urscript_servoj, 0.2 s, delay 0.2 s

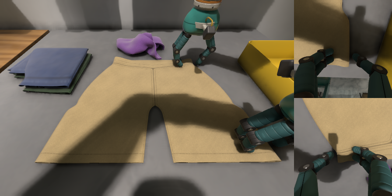R joints 83 38 -86 70 88 -70 -41, 541 -140 799, 0 0 -100, 0 100 0, 45, tips 0 -31 145, 12 31 146, -12 31 147. L joints 103 -11 -99 69 -85 64 10, 274 -224 798, 1 0 -100, 0 -100 0, 46, tips 0 32 146, 12 -30 146, -12 -30 146. Torso joints 480. Base. Head 0 50. Camera 185 0 1030, 64 0 -76, 0 -100 0
servoj([1.4490, 0.6668, -1.5045, 1.2177, 1.5397, -1.2256, -0.7154]) # right
rq_move(164) # right
set_thumb([0.000, -0.031, 0.145]) # right
set_index([0.012, 0.031, 0.146]) # right
set_middle([-0.012, 0.031, 0.147]) # right
servoj([1.8057, -0.1981, -1.7266, 1.2086, -1.4874, 1.1224, 0.1817]) # left
rq_move(163) # left
set_thumb([0.000, 0.032, 0.146]) # left
set_index([0.012, -0.030, 0.146]) # left
set_middle([-0.012, -0.030, 0.146]) # left
set_torso([0.480])
set_base([0.000, 0.000, 0.0000])
set_head([0.0004, 0.8712])

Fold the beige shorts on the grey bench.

servoj([1.4475, 0.6633, -1.5053, 1.2118, 1.5381, -1.2246, -0.7172]) # right
rq_move(170) # right
set_thumb([0.000, -0.028, 0.145]) # right
set_index([0.012, 0.028, 0.146]) # right
set_middle([-0.012, 0.028, 0.146]) # right
servoj([1.8042, -0.1995, -1.7293, 1.2068, -1.4896, 1.1201, 0.1820]) # left
rq_move(168) # left
set_thumb([0.000, 0.028, 0.145]) # left
set_index([0.012, -0.029, 0.146]) # left
set_middle([-0.012, -0.029, 0.146]) # left
